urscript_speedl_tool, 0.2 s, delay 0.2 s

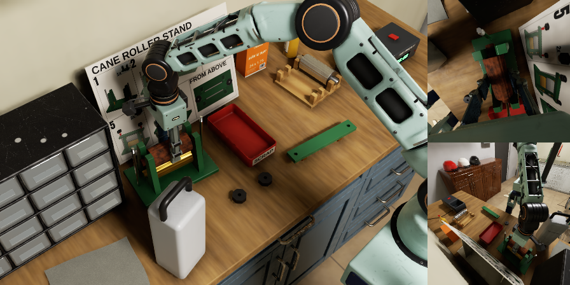R -98 946 756, 0 100 0, -54 0 84, 49. Base. Camera 1876, 1 77 63, 100 -1 0

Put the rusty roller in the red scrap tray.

speedl(in_tool([0.000, 0.000, -0.040, 0.00, 0.00, 0.00]), a=5)
rq_move(183)
set_base([0.000, 0.000, 0.00])
